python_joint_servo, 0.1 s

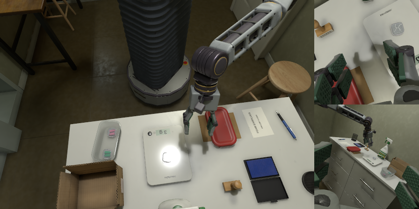R joints 2 30 9 134 -72 73 -48, 413 -120 318, 14 99 -9, 99 -13 9, 112. L joints 29 87 -31 100 -115 68 50, 574 624 150, 40 28 -87, 55 -83 -1, 67. Torso joints 333. Camera 821 656 735, -35 -30 -89, -61 79 -3
right.servo_j([0.028, 0.523, 0.154, 2.346, -1.254, 1.280, -0.833])
right.gripper.move(0.112)
left.servo_j([0.502, 1.526, -0.550, 1.749, -2.010, 1.185, 0.871])
left.gripper.move(0.067)
torso.move(0.333)

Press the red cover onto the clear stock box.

right.servo_j([0.025, 0.523, 0.154, 2.346, -1.255, 1.280, -0.836])
left.servo_j([0.478, 1.695, -0.648, 1.846, -1.968, 1.042, 0.984])
left.gripper.move(0.074)
torso.move(0.334)
